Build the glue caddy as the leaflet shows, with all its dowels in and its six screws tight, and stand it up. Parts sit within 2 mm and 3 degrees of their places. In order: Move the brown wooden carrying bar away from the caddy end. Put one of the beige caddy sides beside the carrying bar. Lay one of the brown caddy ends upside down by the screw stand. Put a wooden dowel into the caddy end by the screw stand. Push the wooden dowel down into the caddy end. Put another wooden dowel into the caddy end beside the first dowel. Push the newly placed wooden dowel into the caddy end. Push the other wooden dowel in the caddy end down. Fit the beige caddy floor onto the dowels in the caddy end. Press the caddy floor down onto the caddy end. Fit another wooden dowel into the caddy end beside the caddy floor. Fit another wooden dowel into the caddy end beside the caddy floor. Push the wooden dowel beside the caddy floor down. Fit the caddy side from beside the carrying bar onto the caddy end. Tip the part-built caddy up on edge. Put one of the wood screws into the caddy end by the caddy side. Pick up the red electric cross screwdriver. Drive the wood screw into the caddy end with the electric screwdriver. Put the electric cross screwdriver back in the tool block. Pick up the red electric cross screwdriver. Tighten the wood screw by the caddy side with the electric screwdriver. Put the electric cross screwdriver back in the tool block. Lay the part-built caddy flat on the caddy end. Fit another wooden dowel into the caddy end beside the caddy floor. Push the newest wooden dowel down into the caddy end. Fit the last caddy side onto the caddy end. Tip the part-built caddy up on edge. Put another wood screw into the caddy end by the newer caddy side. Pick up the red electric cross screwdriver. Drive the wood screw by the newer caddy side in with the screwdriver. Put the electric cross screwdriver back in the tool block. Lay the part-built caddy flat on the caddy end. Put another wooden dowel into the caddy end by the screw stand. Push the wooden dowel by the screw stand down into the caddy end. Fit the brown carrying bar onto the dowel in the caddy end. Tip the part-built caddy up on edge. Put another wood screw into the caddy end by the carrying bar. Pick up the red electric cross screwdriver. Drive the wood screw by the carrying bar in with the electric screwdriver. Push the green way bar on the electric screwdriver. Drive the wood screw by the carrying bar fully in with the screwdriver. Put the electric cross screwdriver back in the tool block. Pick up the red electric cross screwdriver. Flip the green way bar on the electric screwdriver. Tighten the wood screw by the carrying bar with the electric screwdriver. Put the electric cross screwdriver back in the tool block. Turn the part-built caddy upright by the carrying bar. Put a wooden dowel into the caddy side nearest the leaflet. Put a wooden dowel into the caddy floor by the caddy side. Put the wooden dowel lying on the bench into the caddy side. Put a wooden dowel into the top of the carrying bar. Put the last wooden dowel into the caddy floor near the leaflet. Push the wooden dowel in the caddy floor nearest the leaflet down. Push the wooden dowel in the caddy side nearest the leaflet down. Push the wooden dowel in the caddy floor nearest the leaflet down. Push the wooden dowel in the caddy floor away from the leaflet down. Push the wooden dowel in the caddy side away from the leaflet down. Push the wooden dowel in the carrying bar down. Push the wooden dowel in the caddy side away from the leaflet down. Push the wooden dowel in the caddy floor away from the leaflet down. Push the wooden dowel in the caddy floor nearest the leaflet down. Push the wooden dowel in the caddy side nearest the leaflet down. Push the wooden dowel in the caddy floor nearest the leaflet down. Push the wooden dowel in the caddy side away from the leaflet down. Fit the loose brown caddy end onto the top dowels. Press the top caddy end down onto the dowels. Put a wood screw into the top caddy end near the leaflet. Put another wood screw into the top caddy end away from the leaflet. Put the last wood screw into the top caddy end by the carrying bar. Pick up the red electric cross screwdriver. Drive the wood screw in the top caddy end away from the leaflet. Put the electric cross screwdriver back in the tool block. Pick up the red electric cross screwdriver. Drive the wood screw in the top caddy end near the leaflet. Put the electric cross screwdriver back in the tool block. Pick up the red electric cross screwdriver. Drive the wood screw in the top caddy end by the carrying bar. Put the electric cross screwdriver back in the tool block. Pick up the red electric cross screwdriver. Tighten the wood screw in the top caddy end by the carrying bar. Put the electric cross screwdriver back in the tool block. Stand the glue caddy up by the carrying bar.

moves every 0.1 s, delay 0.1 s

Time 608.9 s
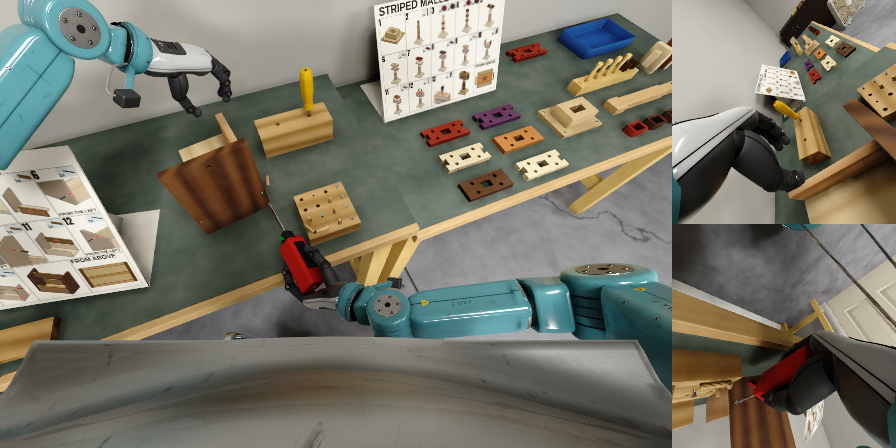C562 R482639305447500585440570462036t516521624i522571625m504573625e587595272 L440597369496598518422508438045t515483624i521423626m504423625e393566285 E500562

L498515514502505505500
L497517512501504504500
L496520510501503503500
L496523508501502502500
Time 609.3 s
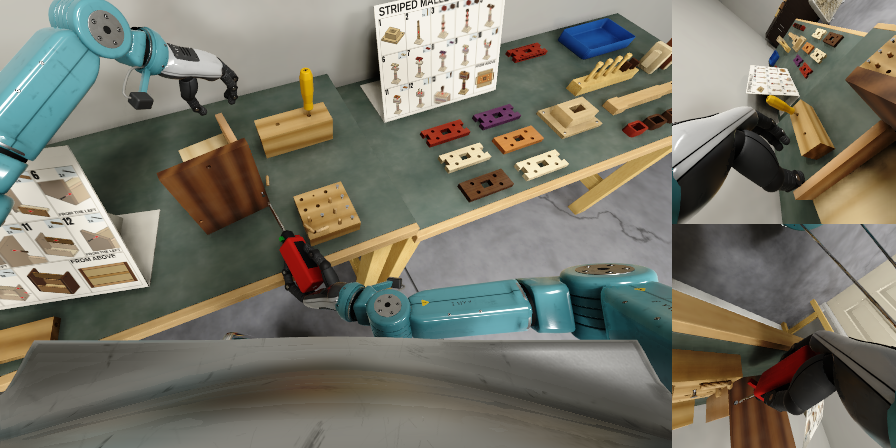C562 R482639305447500585440570462036t516521624i522571625m504573625e587595272 L439604375490597520417503444045t515483624i521423626m504423625e397567288 E500562

L495525507501501502500
L495525508501502502500
L494525508501502502500
L495525507501502502500
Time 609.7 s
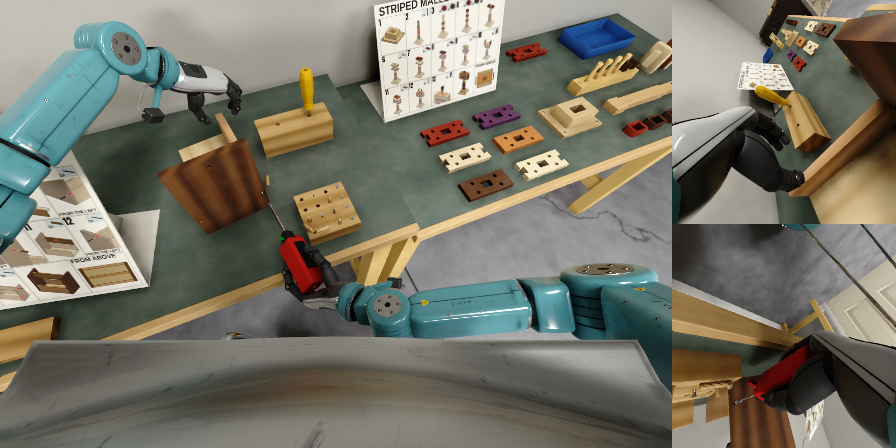C562 R482639305447500585440570462036t516521624i522571625m504573625e587595272 L437613378488597522416502446045t515483624i521423626m504423625e400569289 E500562

L496522507501502502500
L497517506501501502500
L498511504
L499508502
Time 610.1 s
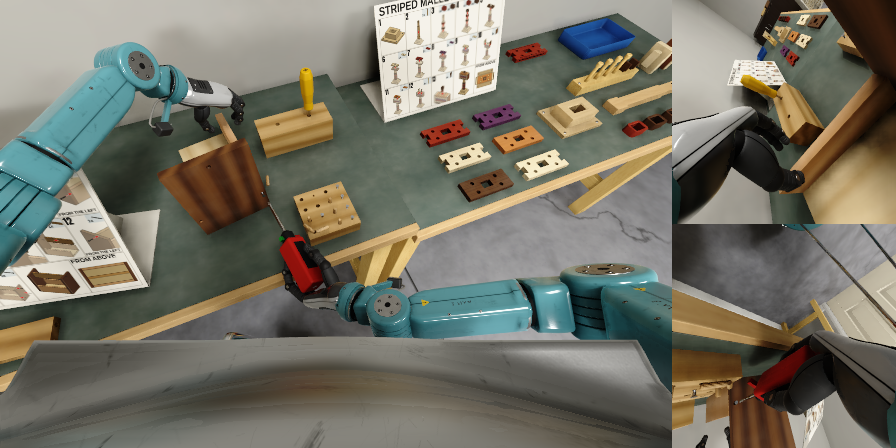C562 R482639305447500585440570462036t516521624i522571625m504573625e587595272 L435623381486596523414500449045t515483624i521423626m504423625e405572291 E500562

hold
L500501501500501500500
hold
hold
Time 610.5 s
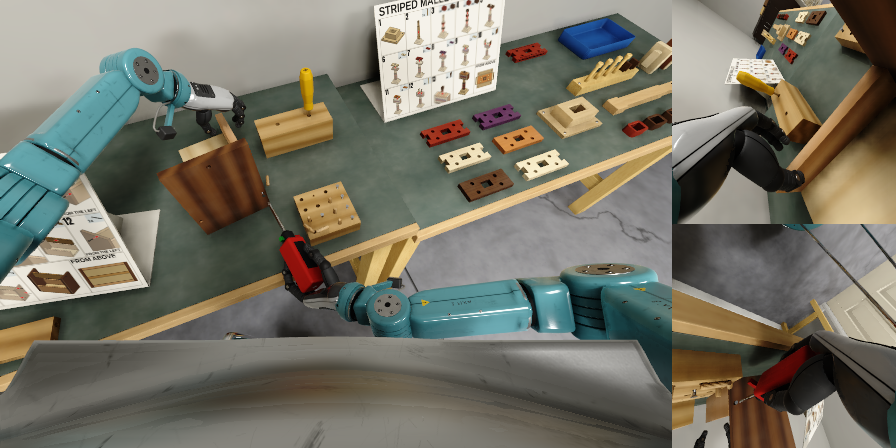C562 R482639305447500585440570462036t516521624i522571625m504573625e587595272 L435625382486596523414500449045t515483624i521423626m504423625e406572291 E500562

L501502500t500499500i500501500
L501505500
L501509500t500495499i500504499m500502499
L501512500t500499500i500502500m500502500
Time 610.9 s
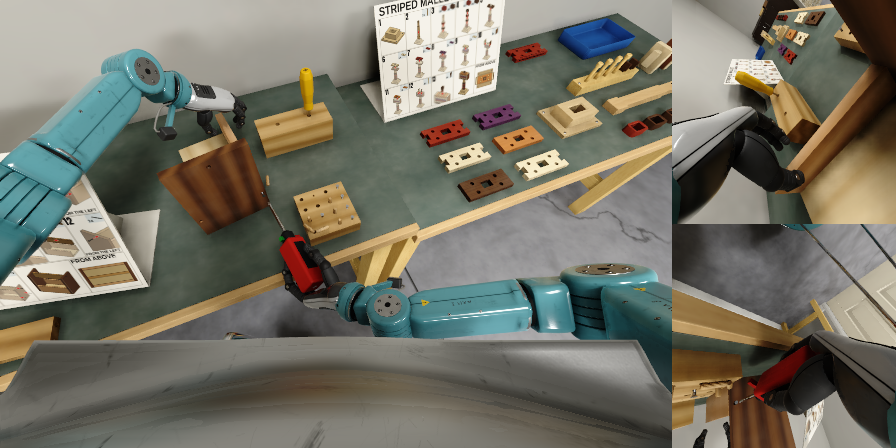C562 R482639305447500585440570462036t516521624i522571625m504573625e587595272 L435626382486596523414500449044t515482625i521424626m504423625e406572292 E500562

L501513500t500495500i500504500
L501513500t500500501i501500500
L500513500t500497500i500502500m500501500
L500513499t500501500i500499500m500502500
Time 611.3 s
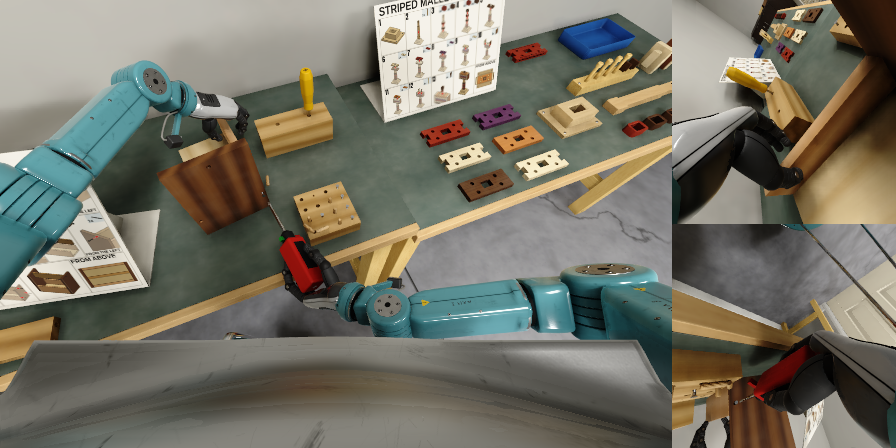C562 R482639305447500585440570462036t516521624i522571625m504573625e587595272 L435632382486596523414500449038t515479625i521427625m504425625e409574292 E500562

L500511500
L500508500m500501500
L501505501
L500504500
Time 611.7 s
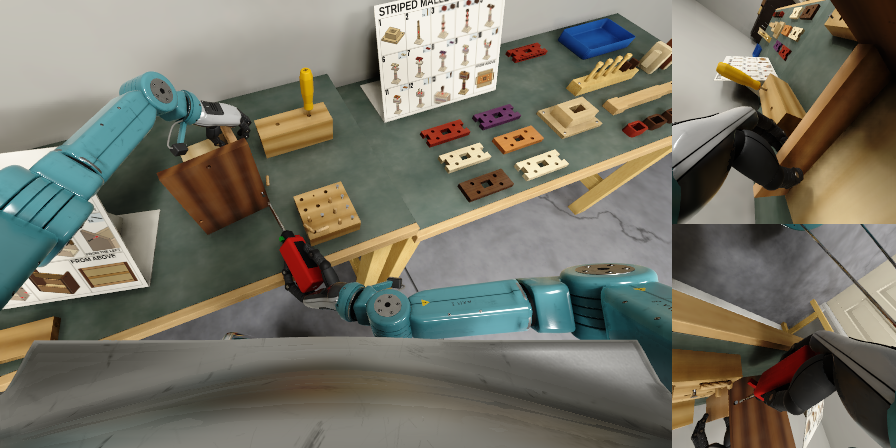C562 R482639305447500585440570462036t516521624i522571625m504573625e587595272 L435636382486596523414500449038t515479625i521426625m504427625e411575292 E500562

hold
hold
hold
Lt500495500i500505500m500505500
hold
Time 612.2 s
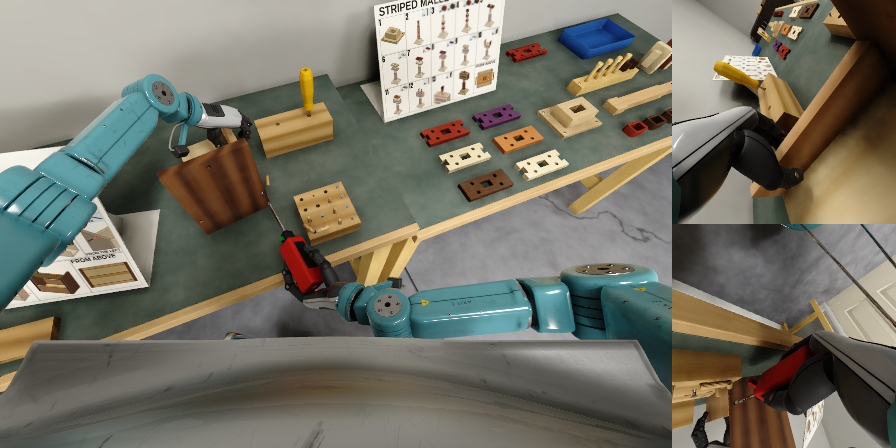C562 R482639305447500585440570462036t516521624i522571625m504573625e587595272 L435637382486596523414500449038t515479624i521426625m504427625e411575292 E500562

Lt500495500i500505500m500505500
Lt500495500i500505500m500505500
Lt500496500i500505500m500505500
Lt500495500i500505500m500505500
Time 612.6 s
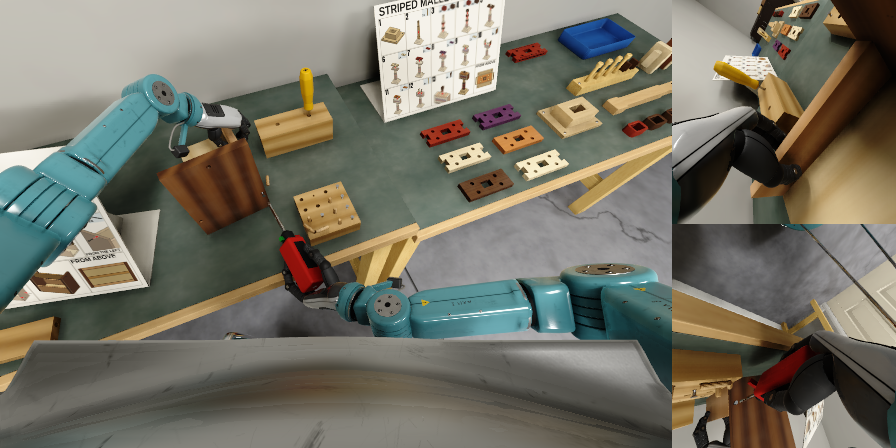C562 R482639305447500585440570462036t516521624i522571625m504573625e587595272 L435637382486596523414500449026t515473625i521433625m504433625e411575292 E500562

Lt500496500i500505500m500505500
Lt500496500i500505500m500505500
Lt500495500i500503500m499500500
Lt500491497i500506498m500503498
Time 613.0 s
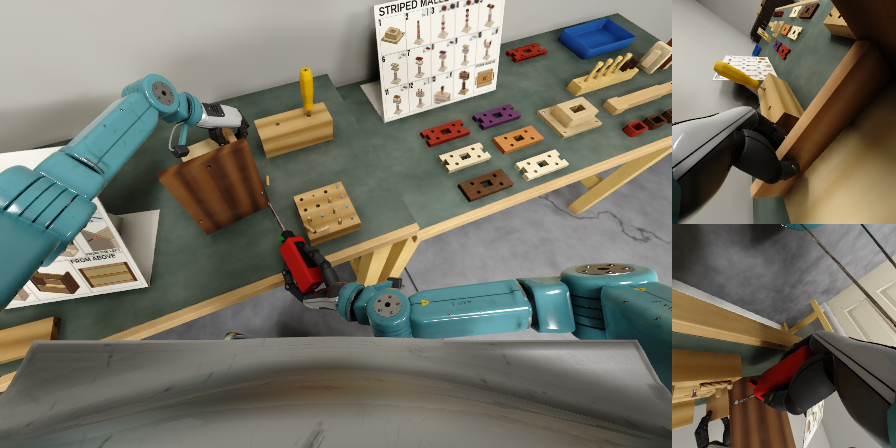C562 R482639305447500585440570462036t516521624i522571625m504573625e587595272 L435637382486596523414500449015t515469625i521438626m504438626e411575292 E500562

Lt503474489i499517493m500509496
Lt505460478i499528487m501516493
Ri498474491m501488497 L500500500t506457474i499530484m501517492
Lt506457475i499531484m501517492
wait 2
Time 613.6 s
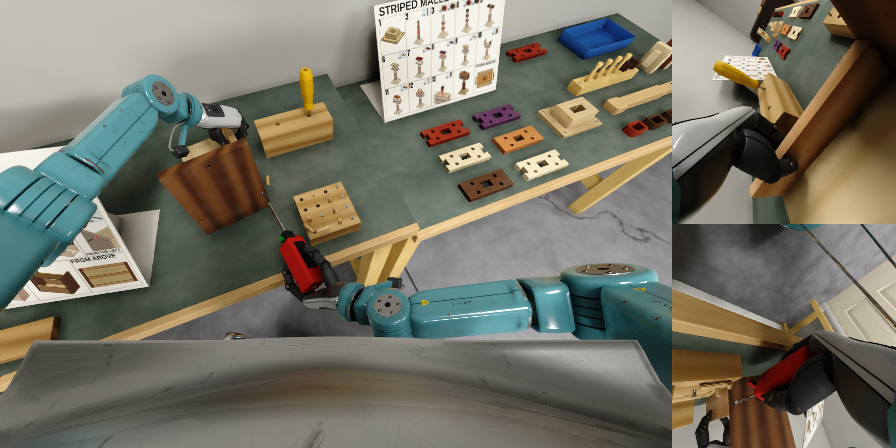C562 R482639305447500585440570462036t516521624i522571625m505573626e587595272 L435637382486596523414500449011t516466624i521440625m505439625e411575292 E500562

Lt506457474
hold
R500499502 L500501500
R498499504
R497500505
R496500506
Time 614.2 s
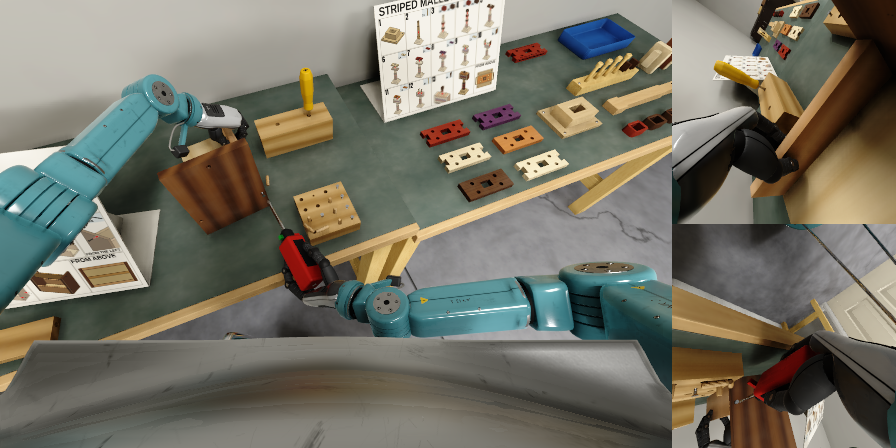C562 R481639306447500585440570462036t516521624i522571625m505573626e587595273 L435637382486596523414500449011t516465624i521440625m505439625e411575292 E500562

R496500506
R497500505500499500500
R498500504 L501502500
R498500503
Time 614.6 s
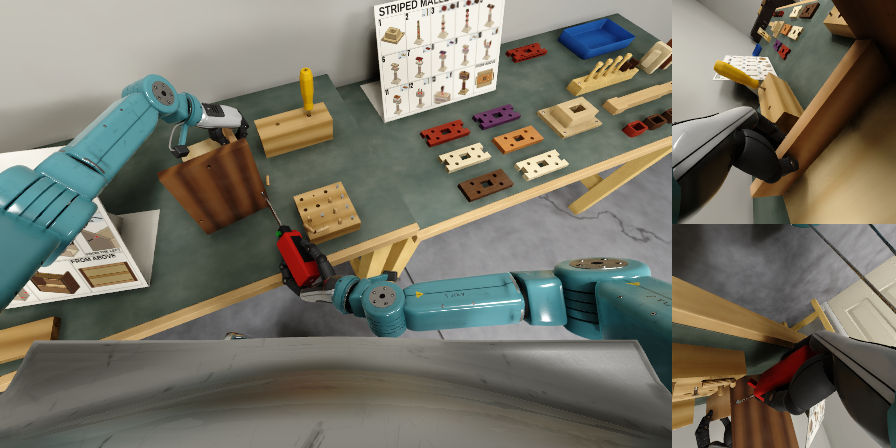C562 R480639308447500584440571462036t516521624i522571625m505573626e585595274 L435637382486596523414500449011t516465624i521440625m505439625e411575292 E500562

R498500502
L501503500
hold
hold
R499499502
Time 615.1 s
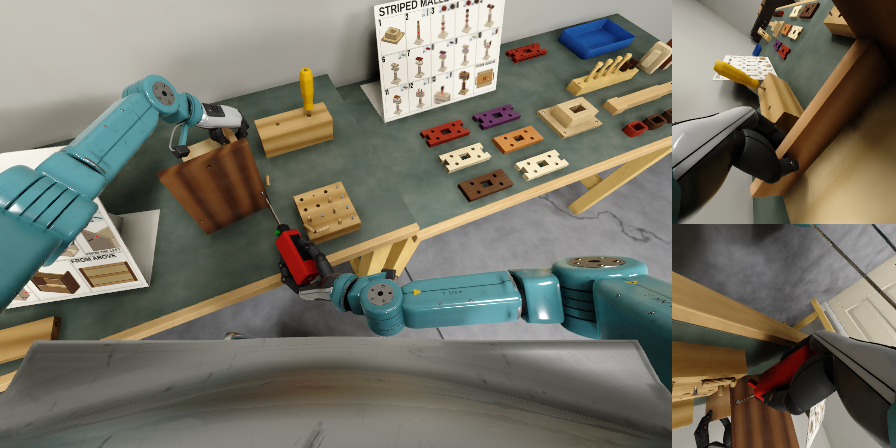C562 R479639309446500584440571462036t516521624i522571625m505573626e585595275 L435637382486596524414500449011t516466624i521440625m505439625e412575293 E500562

hold
R498499503
R498499503
R498499504 L501503499
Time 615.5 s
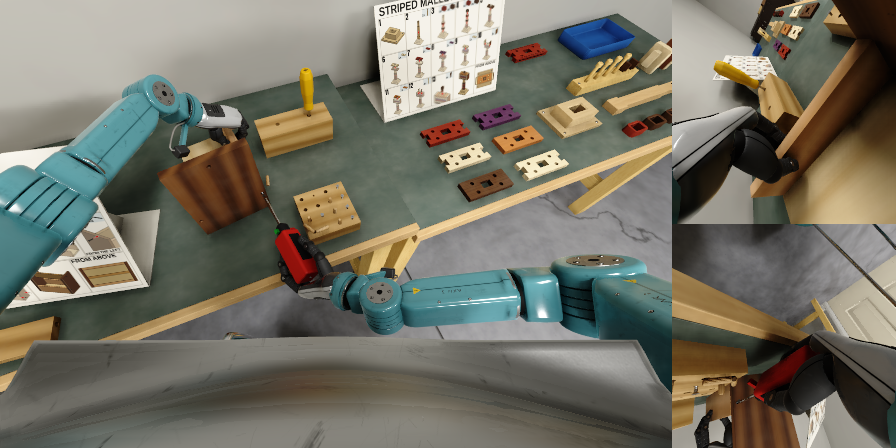C562 R479639309446500584440570462036t516521624i522571625m505573626e584594275 L435637382486596524414500449011t516466624i521440625m505439625e412575293 E500562

R497499505 L501503499500500500500
R497499505
R497499506
R497499507 L502503498
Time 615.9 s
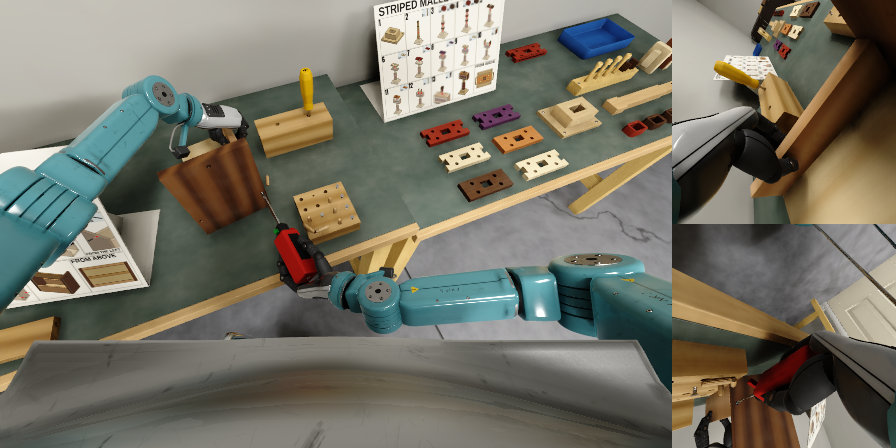C562 R478639309446501584440570462036t516521624i522571625m505573626e584595276 L435637382486596524414500449011t515465624i521440625m505439625e411575292 E500562

R498499506
R498498506t506534488i498474490m500487496
hold
hold
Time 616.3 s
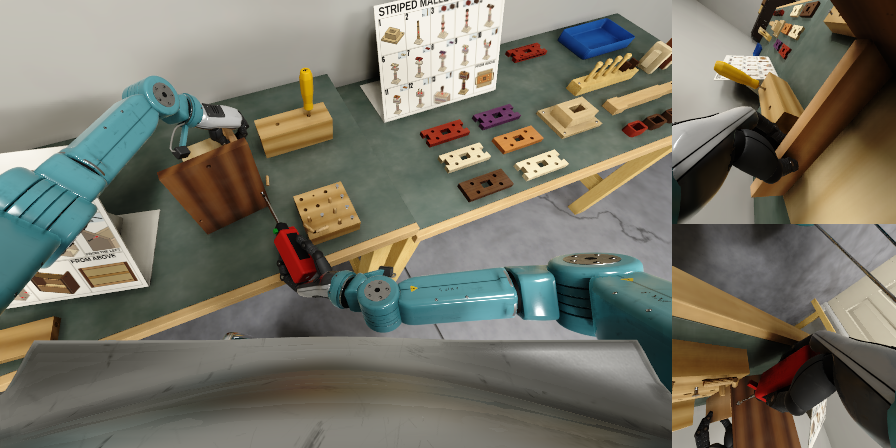C562 R478640310446501584440571462036t513521624i523570625m505574626e583594276 L435637382486596524414500449011t515465624i521440625m505439625e411576292 E500562

Rt508535488
hold
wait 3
Rt509535488
hold
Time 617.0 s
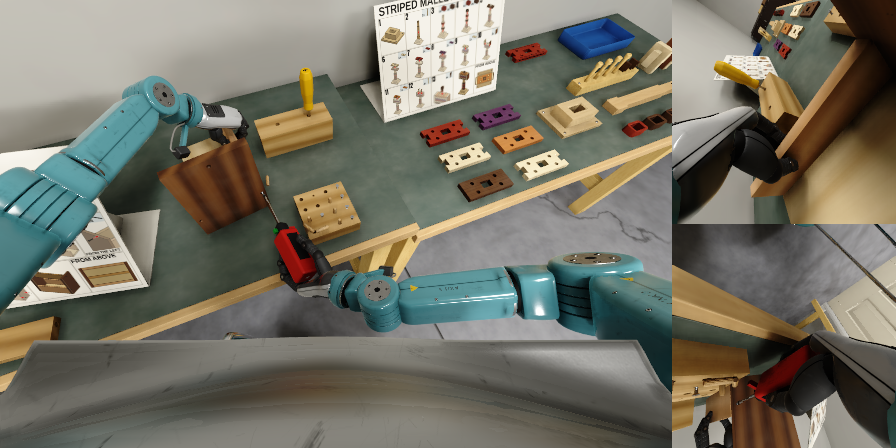C562 R478640310446501584441571462036t514521624i523570625m505574626e583594276 L435637382486596524414500449011t515465624i521440625m505439625e411576292 E500562

hold
Lt508457474m500518491
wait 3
Rt509535488m499487496
hold
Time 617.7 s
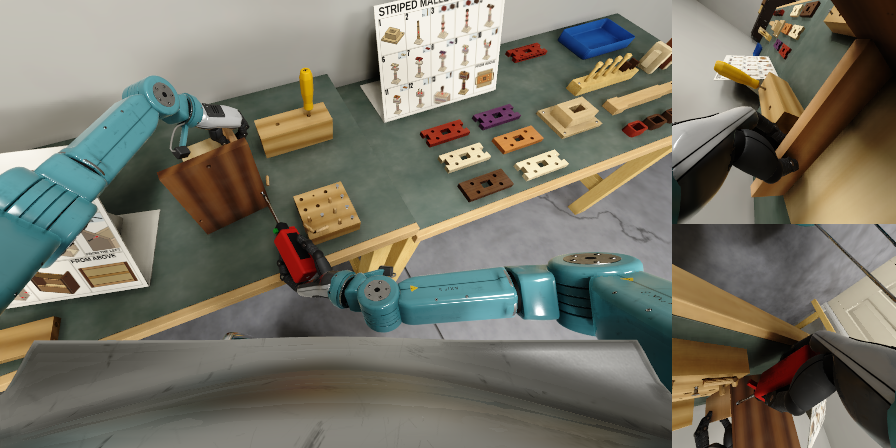C562 R478640310446500584441571462036t515521624i523570625m505574626e583594276 L435637382486596524414500449011t515465624i521440625m506439625e411576292 E500562

hold
hold
hold
hold
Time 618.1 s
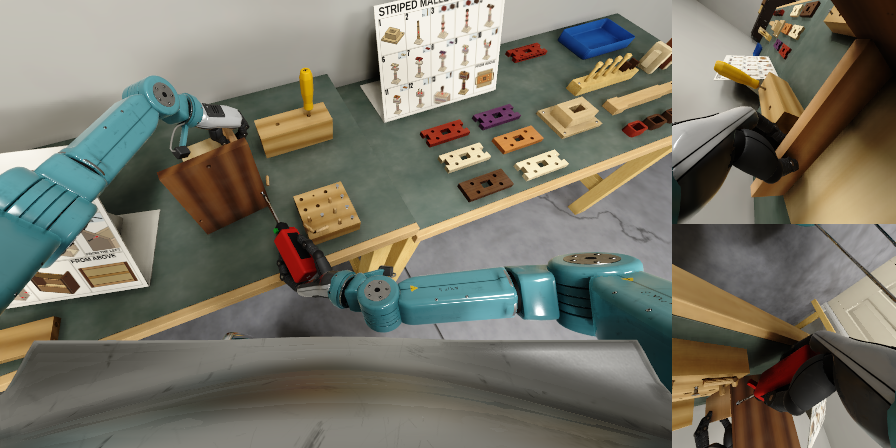C562 R478639310446500584441571462036t516521624i523571625m505574626e583594276 L435637382486596524414500449011t515465624i521440625m506439625e411576292 E500562

hold
hold
hold
hold
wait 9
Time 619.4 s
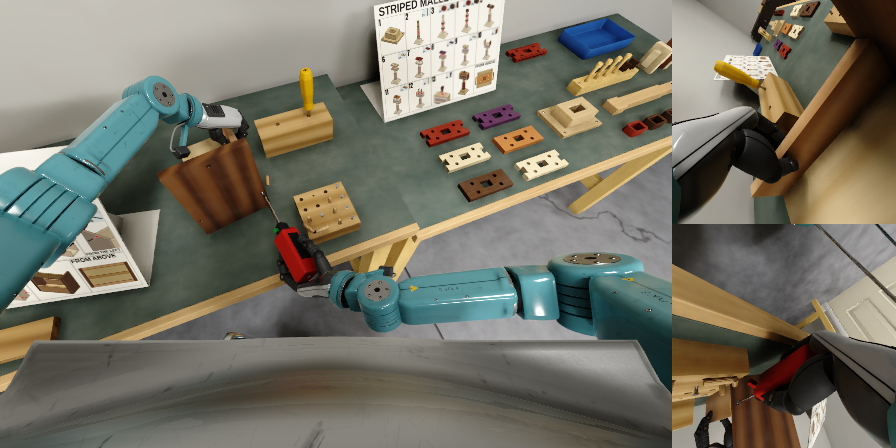C562 R478640310446500584441571462036t517521624i523571625m505573625e583594276 L435637382486596524414500449011t515465624i521440625m506439625e411576292 E500562

hold
R497498506
L502503497
R496498507 Lt509457475
R495498508 L502503496
hold
R496497509t502536487i497477493m500487496
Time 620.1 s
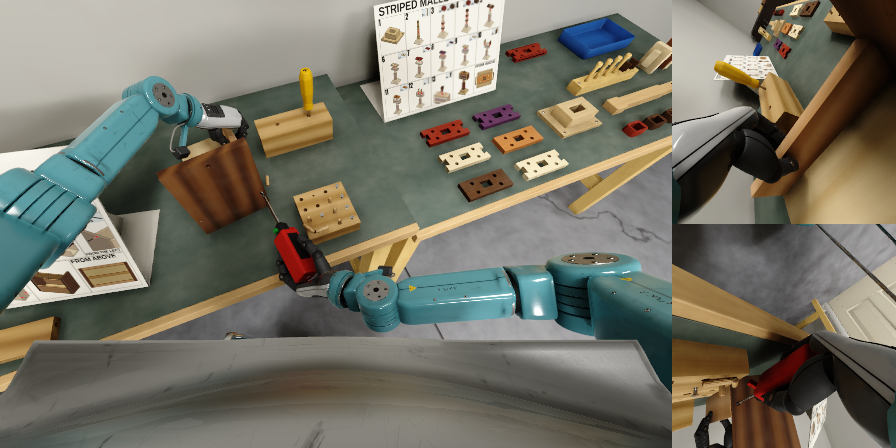C562 R478640310447501585441571462036t516521624i523570625m505573625e583595276 L435637382486596525414500449011t515466624i521440625m506439625e411576292 E500562

R496497510
R495497511 L503503495
R495497511
hold
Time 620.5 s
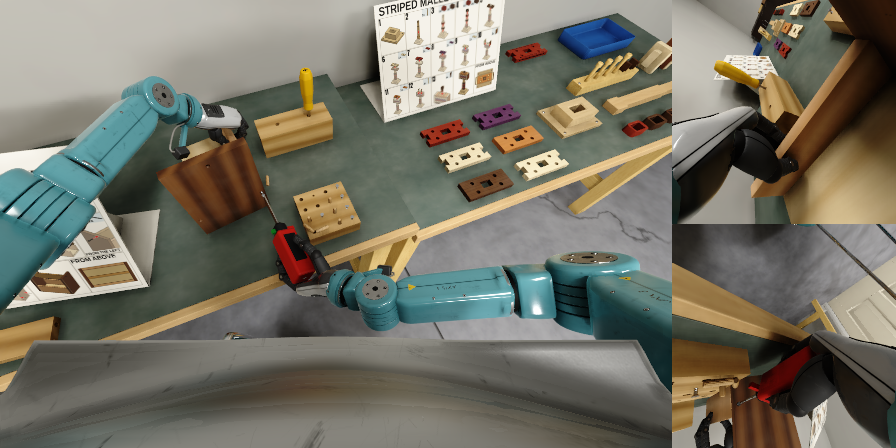C562 R478640311446501584441571462036t507522623i521570625m505576626e582594276 L435637382486596525414500449011t515465624i521440625m506439625e411576292 E500562

R496496511 L504503494t507457474m499517492
hold
hold
hold
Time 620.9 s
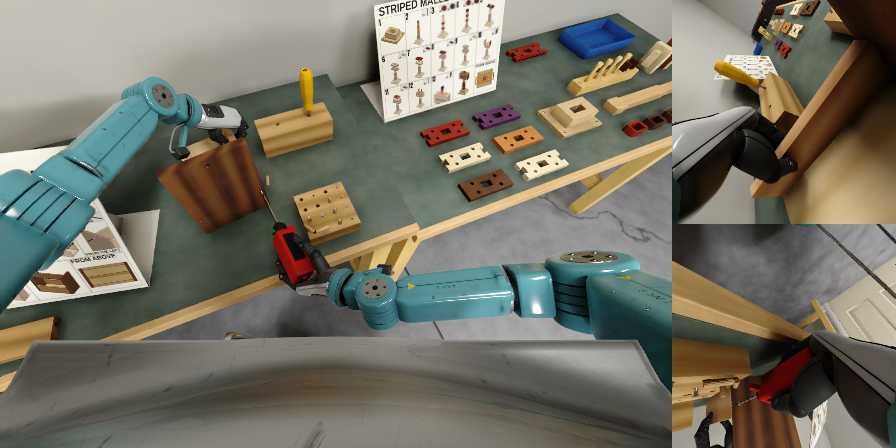C562 R478640311446501584441571462035t506522623i521570625m505576626e582594276 L435637382486596525414501448011t514465624i521440625m506439625e410576291 E500562

hold
hold
hold
hold
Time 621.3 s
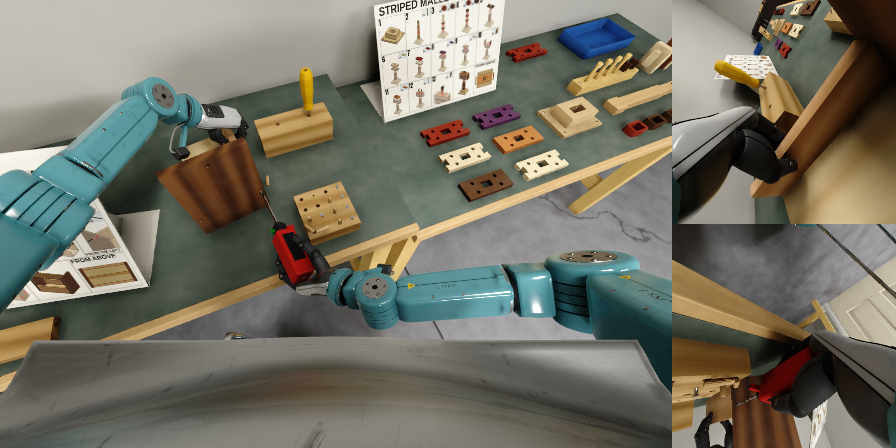C562 R478640311446501584441571462035t506522623i521570625m505576626e582594276 L435637382486596525414501448011t514465624i521440625m506439625e410576291 E500562

hold
hold
hold
hold
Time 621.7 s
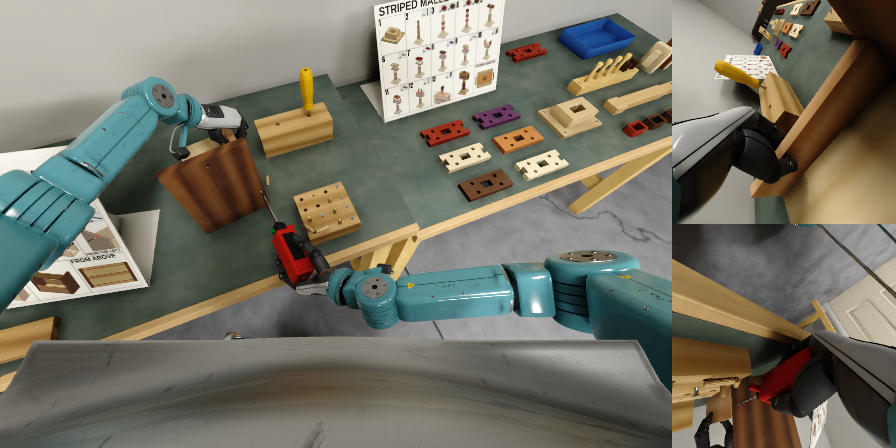C562 R478640311446501584441571462035t506522623i521570625m505576626e582594276 L435637382486596525414501448011t514465624i521440625m506439625e410576291 E500562

hold
hold
hold
hold
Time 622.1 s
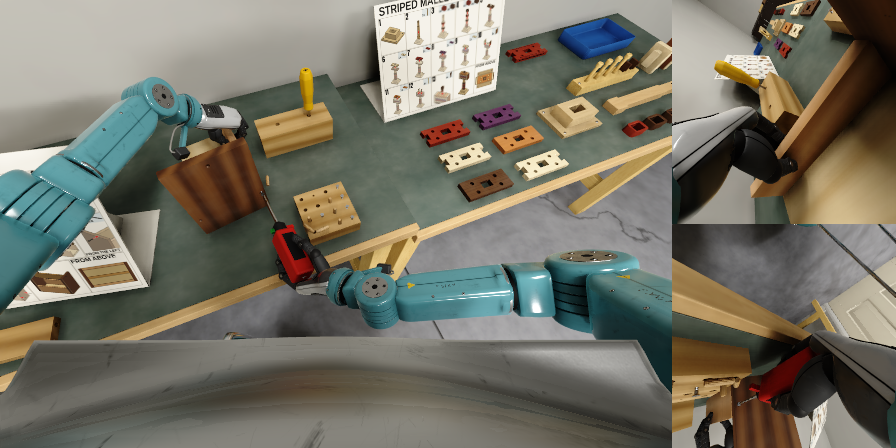C562 R478640311446501584441571462035t506522623i521570625m505576626e582594277 L435637382486596525414501448011t514465624i521440625m506439625e410576291 E500562

hold
hold
hold
hold
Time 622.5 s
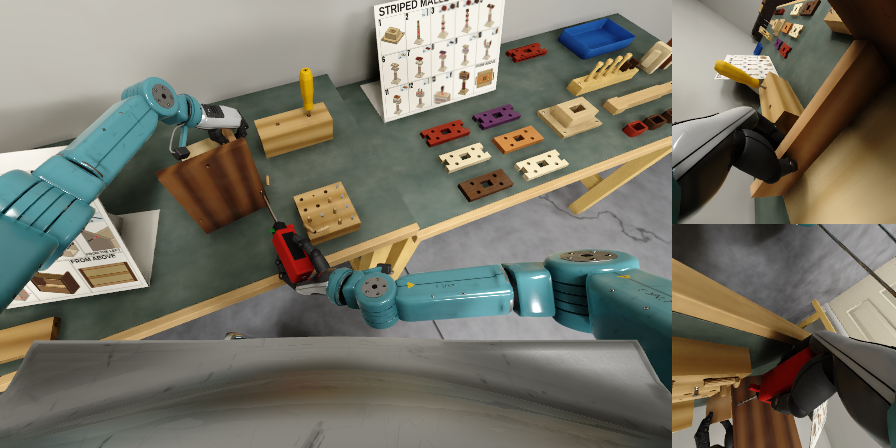C562 R478640311446501584441571462035t506522623i521570625m505576626e582594277 L435637382486596525414501448011t514465624i521440625m506439625e410576291 E500562

hold
hold
hold
hold
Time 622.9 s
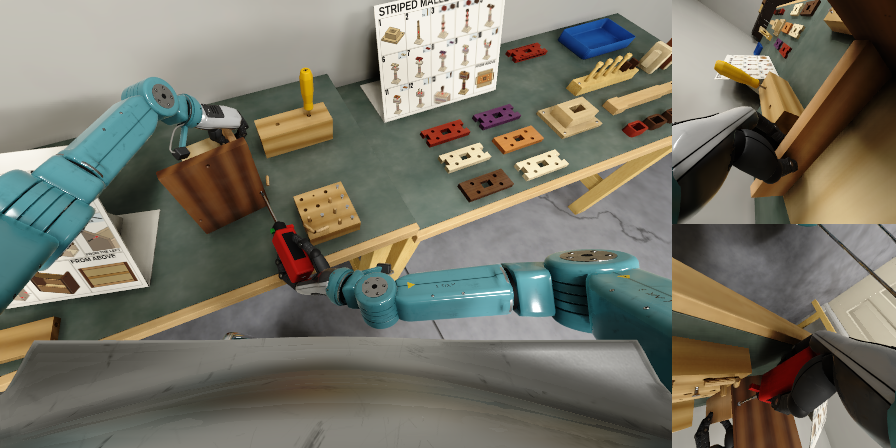C562 R478640311446501584441571462035t506522623i521570625m505576626e582594277 L435637382486596525414501448011t514465624i521440625m506439625e410576291 E500562

hold
hold
hold
hold
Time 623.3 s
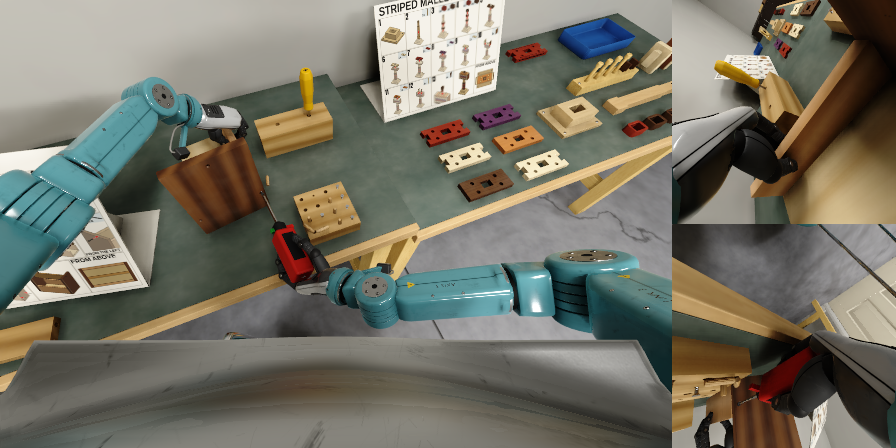C562 R477640311446501584441571462035t505522623i521570625m505576626e582594277 L435637382486596525414501448011t514465624i521440625m506439625e410576291 E500562

hold
hold
hold
hold
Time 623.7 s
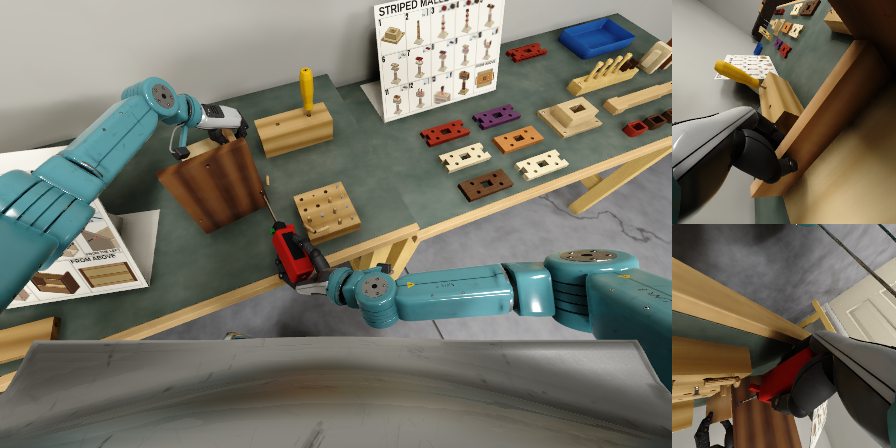C562 R477640311446501584441571462035t505522623i521570625m505576626e582594277 L435637382486596525414501448011t514465624i521440625m506439625e410576291 E500562

hold
hold
hold
hold
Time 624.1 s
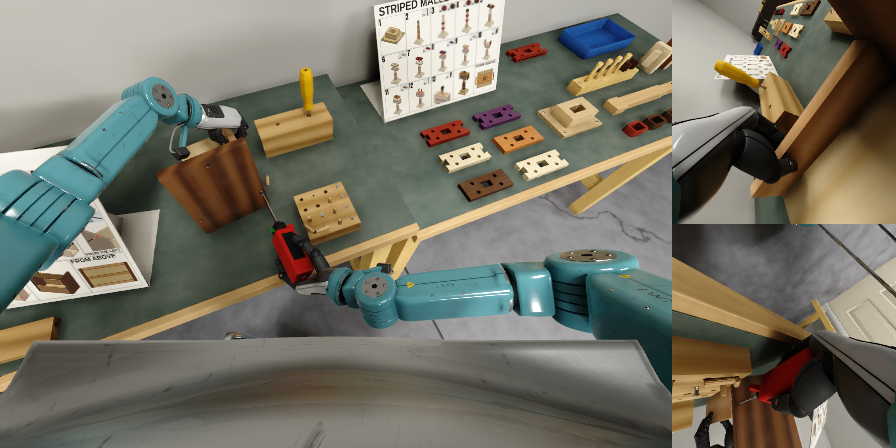C562 R477640311446501584441571462035t505522623i521570625m505576626e582594277 L435637382486596525414501448011t514465624i521440625m506439625e410576291 E500562

hold
hold
hold
hold
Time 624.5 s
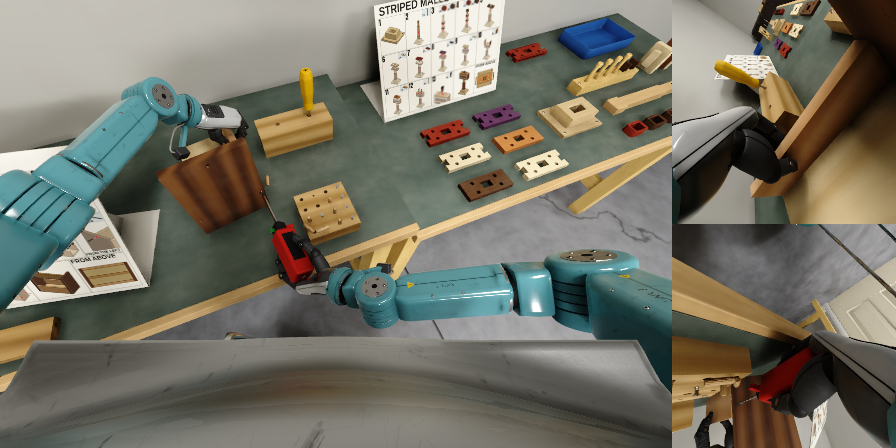C562 R477640311446501584441571462035t505522623i521570625m505576626e582594277 L435637382486596525414501448011t514465624i521440625m506439625e410576291 E500562

hold
hold
hold
hold
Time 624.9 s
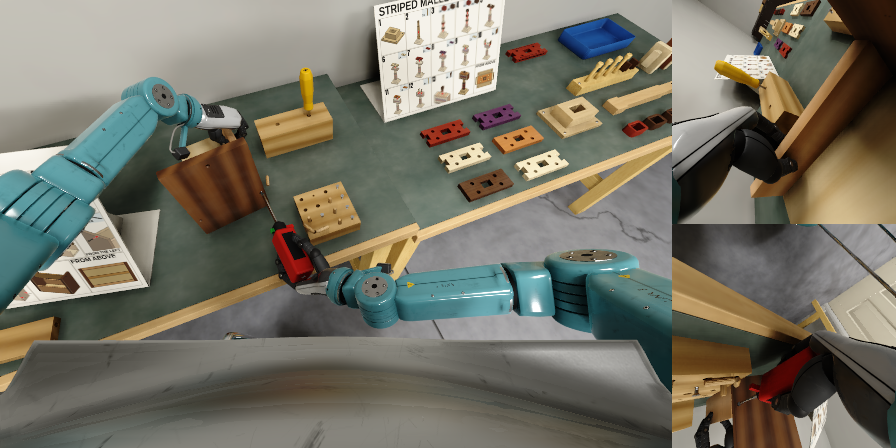C562 R477640311446501584441571462035t505522623i521570625m505576626e582594277 L435637382486596525414501448011t514465624i521440625m506439625e410576291 E500562

hold
hold
hold
hold
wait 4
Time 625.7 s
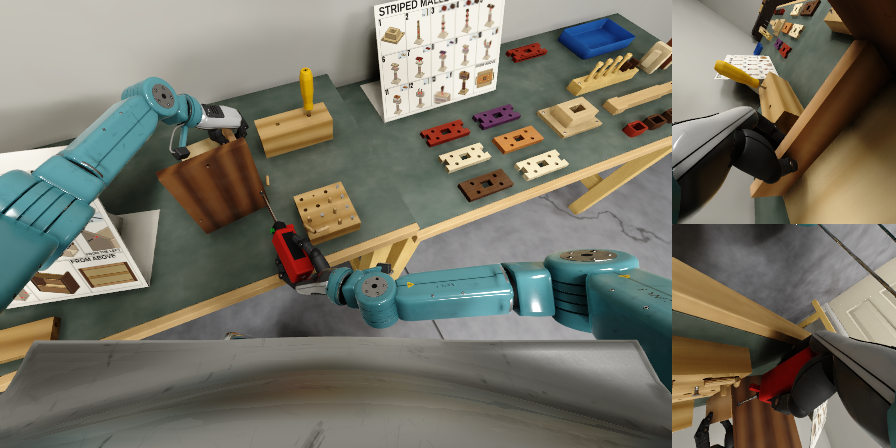C562 R477640311446501584441571462035t506522623i521570625m505576626e582594277 L435637382486596525414501448011t514465624i521440625m506439625e410576291 E500562

hold
hold
hold
hold
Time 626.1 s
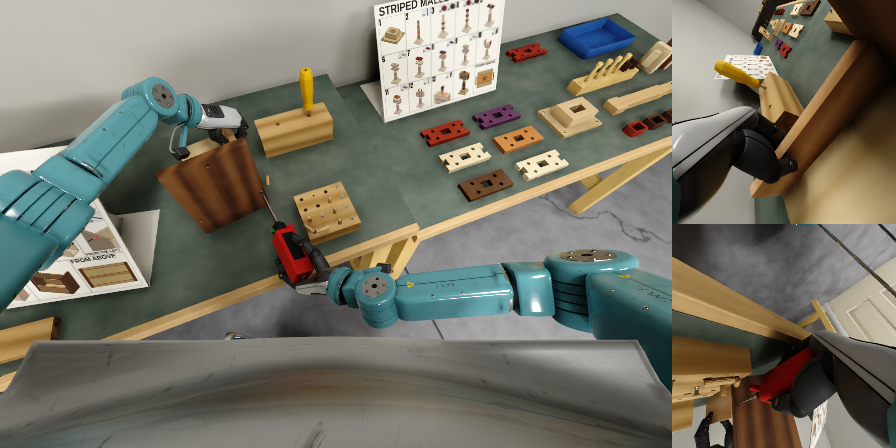C562 R477640311446501584441571462035t505522623i521570625m505576626e582594277 L435637382486596525414501448011t514465624i521440625m506439625e410576291 E500562

hold
hold
hold
hold
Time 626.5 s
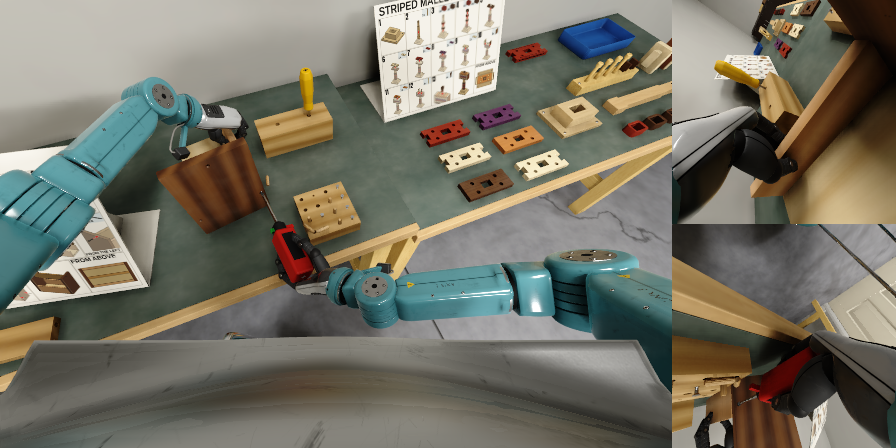C562 R477640311446501584441571462035t505522623i521570625m505576626e582594277 L435637382486596525414501448011t514465624i521440625m506439625e410576291 E500562

hold
hold
hold
hold
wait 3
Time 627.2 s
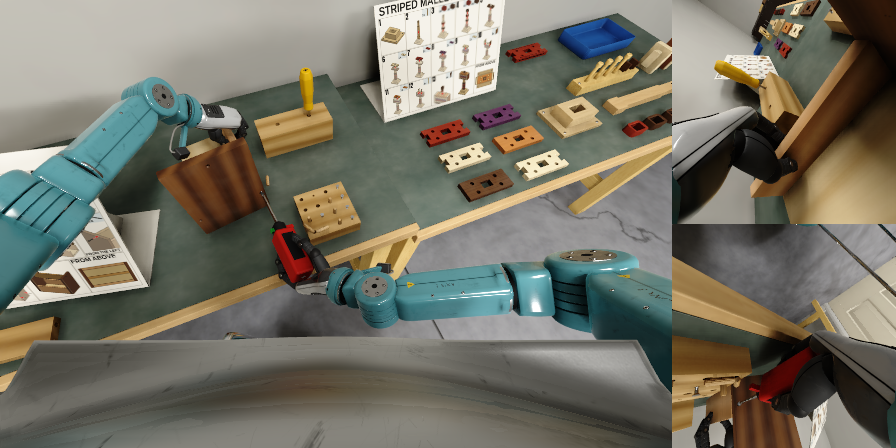C562 R477640311446501584441571462035t505522623i521570625m505576626e582594277 L435637382486596525414501448011t514465624i521440625m506439625e410576291 E500562

hold
hold
hold
hold
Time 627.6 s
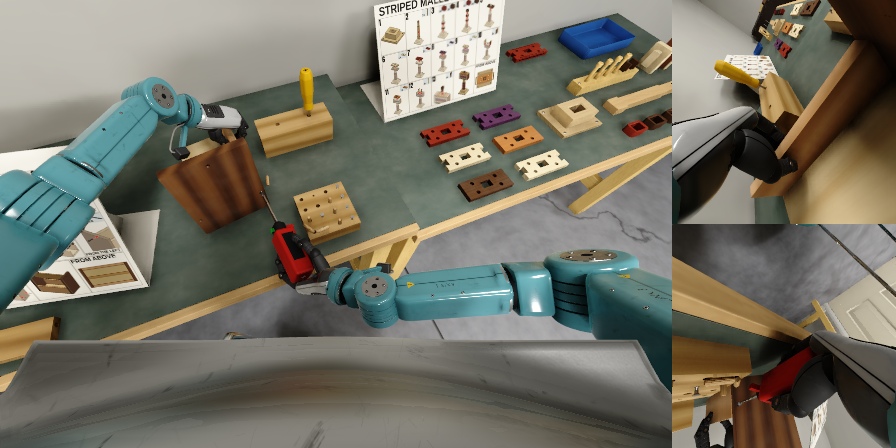C562 R477640311446501584441571462035t505522623i521570625m505576626e582594277 L435637382486596525414501448011t514465624i521440625m506439625e410576291 E500562

hold
hold
hold
R497497509
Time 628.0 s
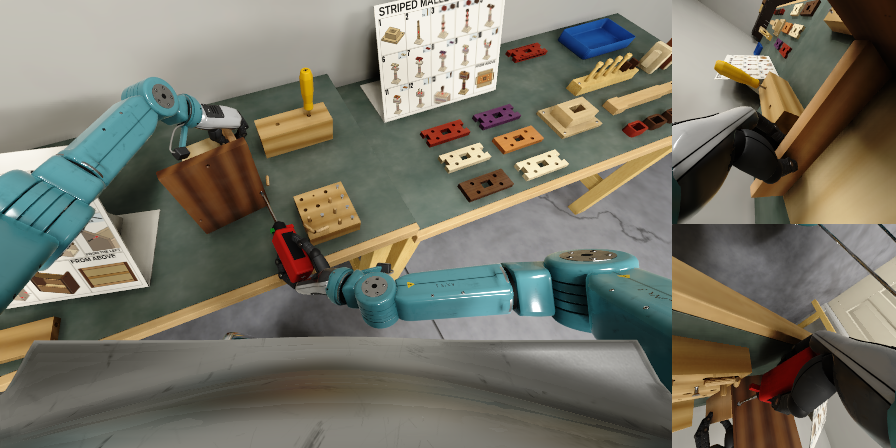C562 R477640311446501584441571462035t505522623i521570625m505576626e582594277 L435637382486596525414501448011t514465624i521440625m506439625e410576291 E500562

R496496510 L505503495
R496496510
R495496510
hold
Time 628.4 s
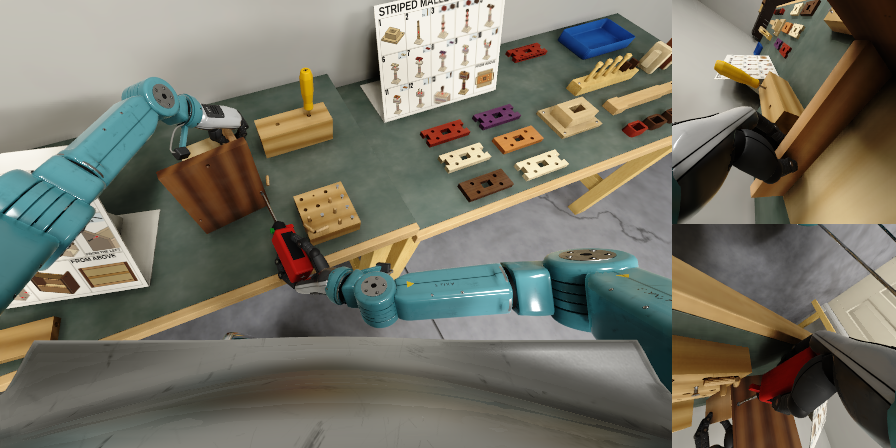C562 R477640311446501584441571461035t505522623i521570625m505576626e582594277 L435637382486596525414501448011t514465624i521440625m506439625e411576291 E500562

hold
hold
hold
hold
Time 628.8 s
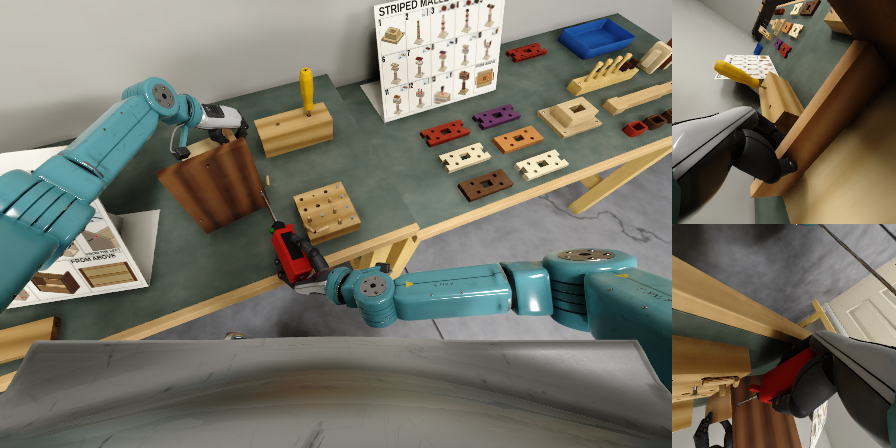C562 R477640311446501584441571462035t504522623i521569625m506576626e582594277 L435637382486596525414501448011t514465624i521440625m506439625e411576291 E500562

hold
hold
hold
hold
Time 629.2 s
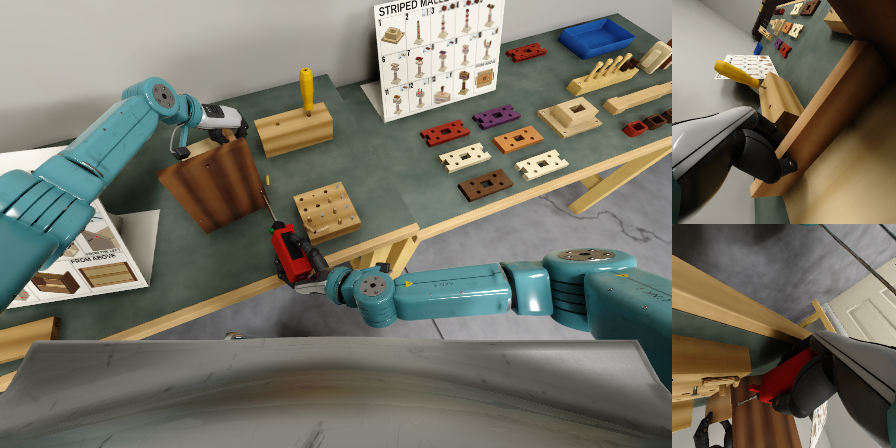C562 R477640312446501584441571462035t504522623i521569625m506576626e582594277 L435637382486596525414501448011t514465624i521440625m506439625e411576291 E500562

hold
hold
R497496510
hold
